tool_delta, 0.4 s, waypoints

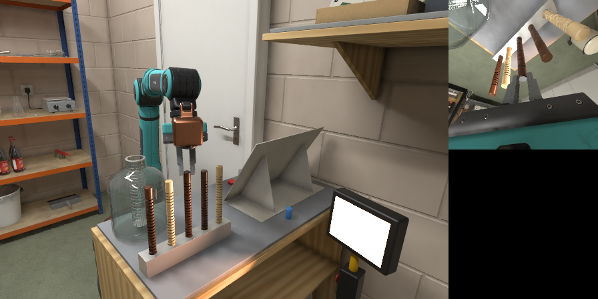R -92 261 663, 8 94 -33, 97 0 22, 18. Camera 517, 0 29 96, 100 -1 0

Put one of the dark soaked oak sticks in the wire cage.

R472496405500500500491
